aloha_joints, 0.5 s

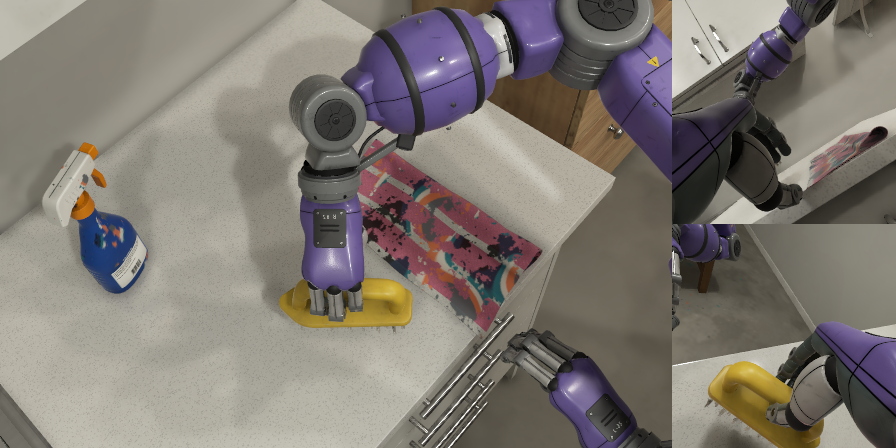R joints -35 117 63 87 136 -73 -70, 497 -277 123, 0 0 -100, 9 100 0, 20, tips 15 26 125, 22 60 126, 4 61 125, -13 61 122. L joints 53 14 -89 131 -44 -53 60, 290 -211 46, 51 -64 -58, -36 45 -82, 35, tips 15 -22 124, 21 -72 125, 4 -72 125, -12 -72 122. Torso joints 406. Camera 455 91 883, 6 -52 -85, -100 3 -9
[0.931, 0.243, -1.545, 2.280, -0.772, -0.928, 1.049, 0.36, 0.015, -0.022, 0.124, 0.021, -0.072, 0.125, 0.004, -0.072, 0.125, -0.012, -0.072, 0.122, -0.608, 2.043, 1.104, 1.517, 2.382, -1.278, -1.216, 0.21, 0.015, 0.026, 0.125, 0.022, 0.060, 0.126, 0.004, 0.061, 0.125, -0.013, 0.061, 0.122, 0.406]

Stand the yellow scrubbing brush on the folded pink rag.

[0.930, 0.244, -1.545, 2.281, -0.773, -0.929, 1.049, 0.36, 0.015, -0.022, 0.124, 0.021, -0.072, 0.125, 0.004, -0.072, 0.125, -0.012, -0.072, 0.122, -0.369, 1.574, 1.054, 1.813, 2.067, -1.284, -0.779, 0.05, 0.016, 0.045, 0.120, 0.021, 0.048, 0.122, 0.004, 0.057, 0.124, -0.013, 0.059, 0.121, 0.406]
